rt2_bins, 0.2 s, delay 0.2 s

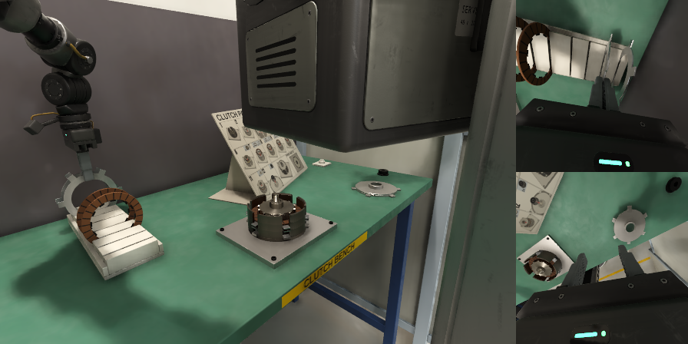R 443 -281 242, 0 0 -100, 0 -100 0, 58. L 612 409 136, 0 0 -100, 95 30 0, 2. Base. Camera -177 302 328, 87 -40 -29, -43 -90 -4

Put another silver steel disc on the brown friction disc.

0 128 128 128 128 128 128 122 127 126 146 120 131 136 255 128 128 128
